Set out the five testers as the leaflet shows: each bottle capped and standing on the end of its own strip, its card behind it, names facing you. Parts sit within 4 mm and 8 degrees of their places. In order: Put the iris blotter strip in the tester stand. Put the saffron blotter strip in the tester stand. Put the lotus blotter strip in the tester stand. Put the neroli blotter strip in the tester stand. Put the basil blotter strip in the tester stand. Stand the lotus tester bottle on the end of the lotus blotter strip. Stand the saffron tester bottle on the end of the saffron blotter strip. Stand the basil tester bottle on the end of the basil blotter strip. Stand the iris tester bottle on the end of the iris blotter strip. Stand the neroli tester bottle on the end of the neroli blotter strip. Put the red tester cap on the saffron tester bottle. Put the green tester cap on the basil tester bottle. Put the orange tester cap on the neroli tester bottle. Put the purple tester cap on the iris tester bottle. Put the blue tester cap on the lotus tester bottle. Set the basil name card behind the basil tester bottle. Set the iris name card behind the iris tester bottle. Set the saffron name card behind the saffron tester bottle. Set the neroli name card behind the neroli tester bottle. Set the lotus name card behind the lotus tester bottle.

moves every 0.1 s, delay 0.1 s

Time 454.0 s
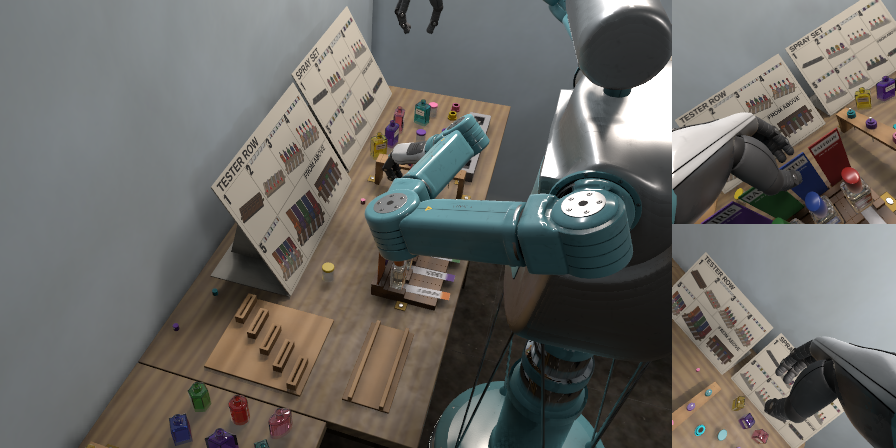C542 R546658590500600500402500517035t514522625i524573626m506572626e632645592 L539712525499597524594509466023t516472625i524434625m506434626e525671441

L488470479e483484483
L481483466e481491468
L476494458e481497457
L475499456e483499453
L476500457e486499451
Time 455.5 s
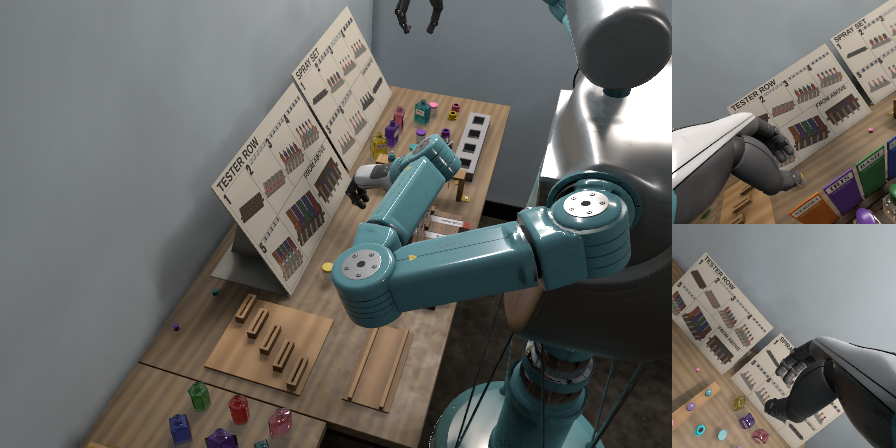C542 R546658590500600500402500517035t514522625i524573626m506572626e632645592 L519702488499597524594509466023t516472625i524434625m506434626e513666401

hold
hold
hold
hold
hold
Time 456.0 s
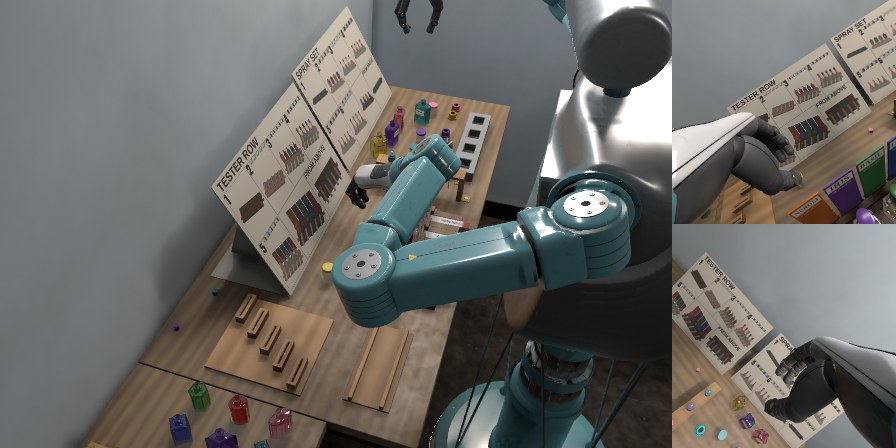C542 R546658590500600500402500517035t514522625i524573626m506572626e632645592 L519702488499597524594509466023t516472625i524434625m506434626e513666401

done
